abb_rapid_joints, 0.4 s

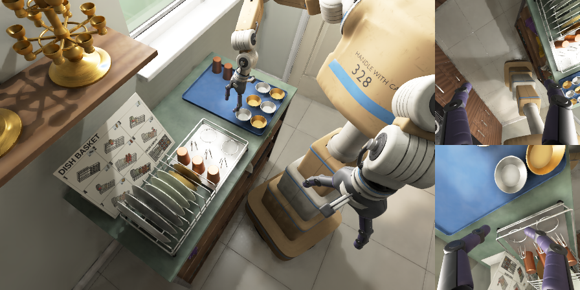R joints 56 78 -97 117 -42 -31 32, 278 -435 987, 24 -3 -97, 11 99 0, 61, tips 0 -39 146, 0 38 146. L joints 130 6 -121 71 -82 45 -123, 440 172 1338, 0 0 -100, 0 -100 0, 126, tips 0 75 146, 0 -74 147. Torso joints 733. Base. Camera 728 179 1848, -28 -45 -85, -86 52 1
T_ROB_R: MoveAbsJ [56.2,78.4,-97.3,117.1,-42.0,-31.5,32.2], vmax, fine, tool0;
T_ROB_R: g_MoveTo 60.9;
T_ROB_R: Set_thumb [0.0,-39.1,146.3];
T_ROB_R: Set_index [0.0,38.4,146.2];
T_ROB_L: MoveAbsJ [130.2,6.3,-120.6,70.7,-82.0,45.5,-123.5], vmax, fine, tool0;
T_ROB_L: g_MoveTo 126.1;
T_ROB_L: Set_thumb [0.0,74.6,146.0];
T_ROB_L: Set_index [0.0,-74.1,146.5];
Set_torso [732.7];
Set_base [0.0,0.0,0.0];

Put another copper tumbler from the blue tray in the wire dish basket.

T_ROB_R: MoveAbsJ [48.0,93.2,-101.7,116.9,-24.8,-24.5,18.7], vmax, fine, tool0;
T_ROB_R: g_MoveTo 61.4;
T_ROB_R: Set_index [0.0,39.5,146.2];
T_ROB_L: MoveAbsJ [130.1,6.3,-120.7,70.5,-82.0,45.5,-123.6], vmax, fine, tool0;
Set_base [-0.1,-0.1,0.0];
